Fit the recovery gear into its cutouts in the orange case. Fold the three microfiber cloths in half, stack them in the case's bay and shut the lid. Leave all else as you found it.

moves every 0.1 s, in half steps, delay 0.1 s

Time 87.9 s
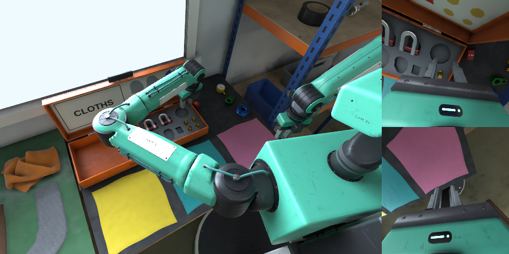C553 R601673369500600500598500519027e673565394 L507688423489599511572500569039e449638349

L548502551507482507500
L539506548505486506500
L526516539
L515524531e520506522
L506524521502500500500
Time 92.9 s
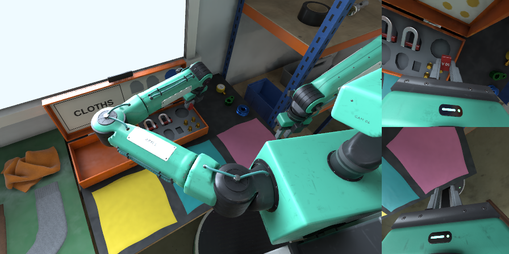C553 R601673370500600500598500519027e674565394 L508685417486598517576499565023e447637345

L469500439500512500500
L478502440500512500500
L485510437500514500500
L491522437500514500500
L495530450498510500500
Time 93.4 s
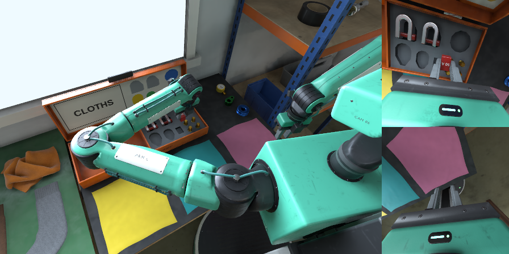C553 R601673369500600500598500519027e674565394 L500687400489598519584499554023e439637326

L499534474
L501532492500502500500e499506494
L502526498e500500498
L502516498
hold
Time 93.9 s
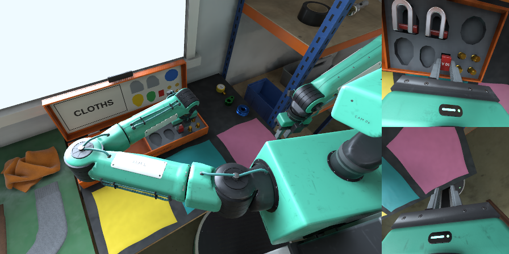C553 R601673370500600500598500519027e674565394 L499695393490598519587499549023e437639319

hold
hold
L502500500
hold
L502504498
L502506498
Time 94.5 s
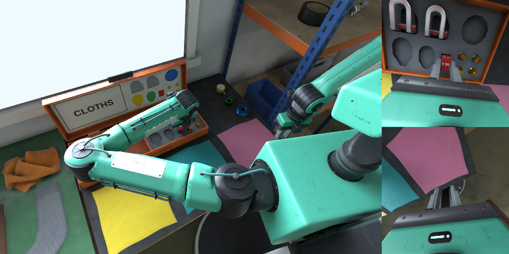C553 R601673369500600500598500519027e673565394 L499697393490598519587499550023e437639319

L502506498
L502506498
L502506500
L502506500
L502506500
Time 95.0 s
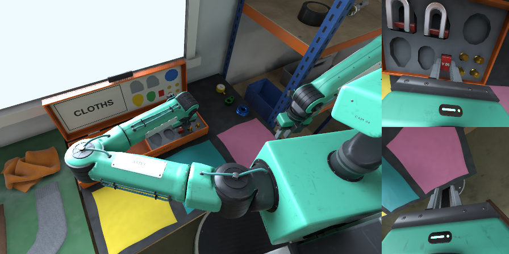C553 R601673369500600500598500519027e673565394 L499699393490598519587499550023e437640319

L502506498
hold
L502502498
hold
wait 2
L502500498500500500514
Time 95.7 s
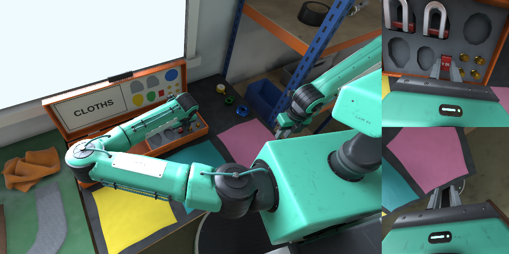C553 R601673369500600500598500519027e673565394 L499700393490598519587499549023e437640319

L502500498500500500507
hold
hold
hold
hold
L502482500
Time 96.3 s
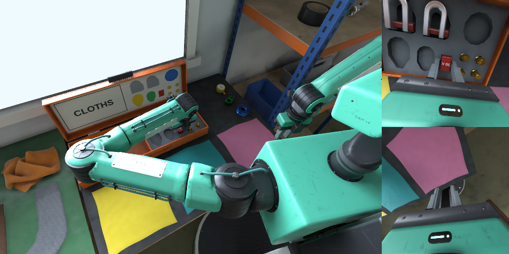C553 R601673369500600500598500519027e673565394 L499700393490598519587499549030e437640319

L502466500
L504456498
L504454498500500502505
L513464507498506500500
L524476520496512498500
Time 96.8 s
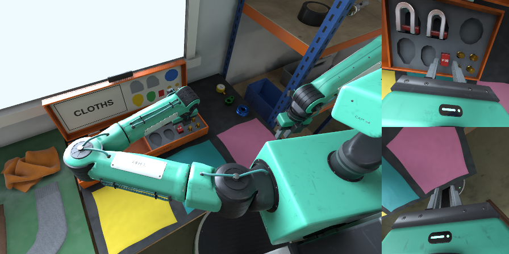C553 R601673369500600500598500519027e673565394 L499691393490598519587500549035e437638319

L537482530494520499500
L548484539494528499508
L559484548492534499500
L564486552492536499504e535492587
L566492551492536497500
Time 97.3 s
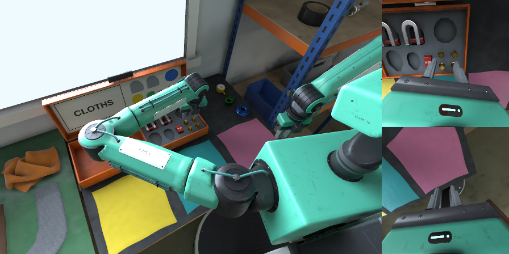C553 R601673369500600500598500519027e673565394 L512687404495599514597501526047e442638335

L566496549494534497503
L561498546494532499500
L557500542494530501500
L557502544494528501500
L557502546496528500504
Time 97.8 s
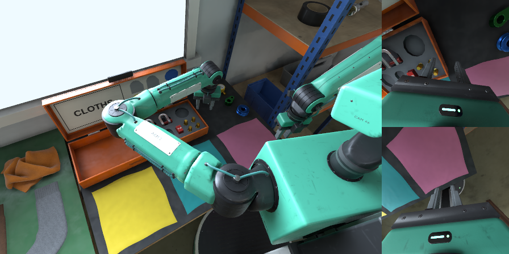C553 R601673370500600500598500519027e674565393 L528687418500600508600500495050e453637355

L557502546496528500500
L557504546494528501500e557494560
L557506548496528502500e560498558
L555506549496526502500e562504554
Re500504504 L555508547496526500500e562504550
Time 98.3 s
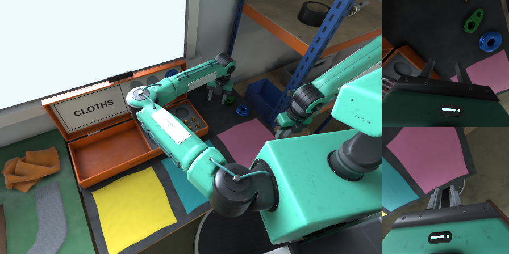C553 R601673370500600500598500519027e673564393 L544688431500600502595501468054e468637372

L555510547498526500505e561502546
Re504506502 L555512547500526500500
L553512545500524500500
L546516537502522500497
L537522530502518500500
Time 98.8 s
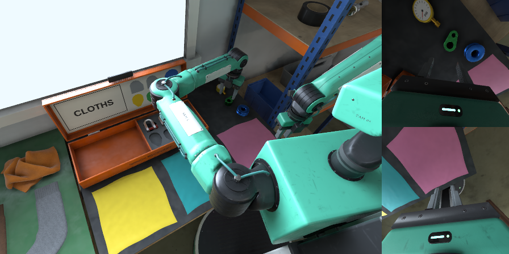C553 R601673370500600500598500519027e673564394 L558692444500600499584500446059e485637384

L527516523502512500500
L518512514502508500500
L507506507
hold
hold
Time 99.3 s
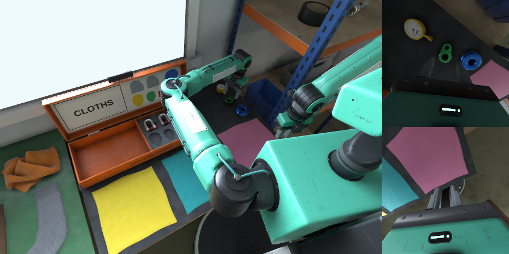C553 R601673370500600500598500519027e673564394 L564696450500600500579500439056e493640388

hold
hold
hold
L500498496
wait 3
L500514498500500500503
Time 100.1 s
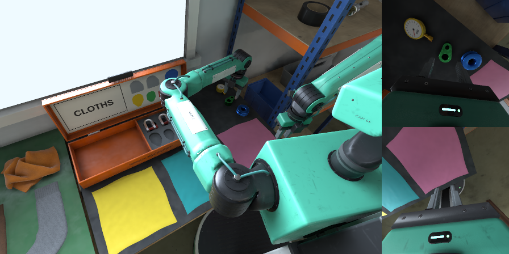C553 R601673370500600500598500519027e673564394 L563696449500600500579500439056e493640388

L500530498500502500497
L500536498
L500536498
L500536500
L500534500500502500500
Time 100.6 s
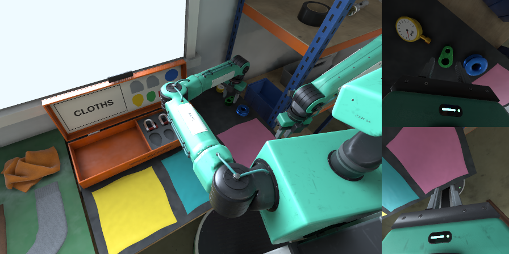C553 R601673370500600500598500519027e673564394 L563705449500600500579500439053e493644388

L500520498
L500504498500500500503
hold
L500498498500500500497
hold
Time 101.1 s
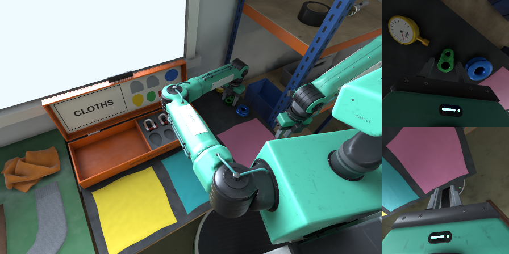C553 R601673370500600500598500519027e673564394 L563708450500600500578500438056e494647388

hold
L500498498500500500493
hold
L500498498502500500493
hold
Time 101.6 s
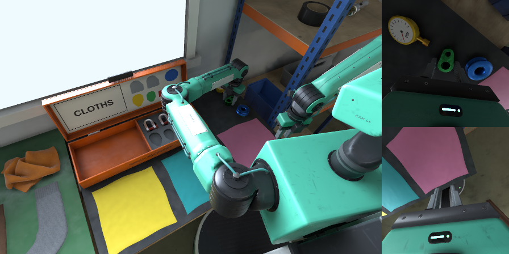C553 R601673370500600500598500519027e673564394 L563708450500600500578500438040e494647388

L500498500500500500493
hold
L500498498500500500493
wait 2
L500484498
L500468498
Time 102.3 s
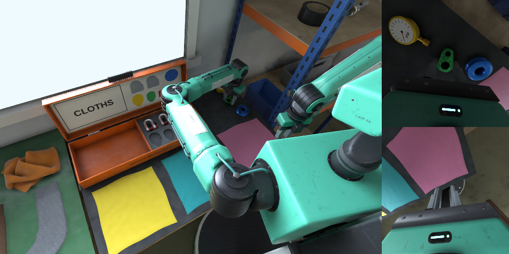C553 R601673370500600500598500519027e673564394 L563709450500600500578500438039e494647388

L502454498
L502446496
L499448492500502500500
L495458486500506500500e492476499
L489464475500514500500e479474492
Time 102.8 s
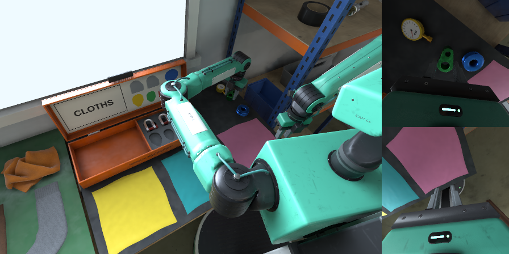C553 R601673370500600500598500519027e673564394 L563697449500600500578500437039e493642388

L482468464500520500500e468484485
L475470456500526500500
L471472451500532500500
L469478449500536500500
L465484449498538500500
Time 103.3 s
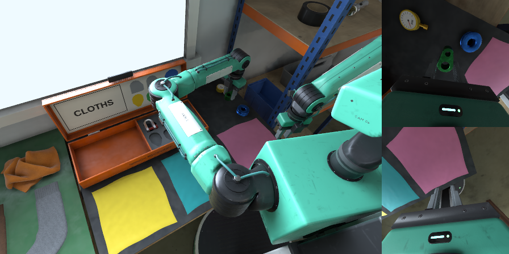C553 R601673370500600500598500519027e674565393 L558689439500600501563500422039e483637383

L463488452498536500500
L463490456500534500500
L464492462500530502500
L462492466500528502500
L460494468500528500500e462494468
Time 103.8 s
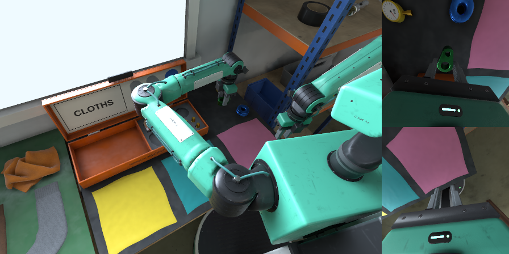C553 R601673369500600500598500519027e674565393 L548686427500600501534501406039e471636375

Re498500504 L460496468498528500500e464494466
L460498466498528500500e464498466
Re496498504 L458498466500528500500
L458498464500528500500
L458496464500528500500
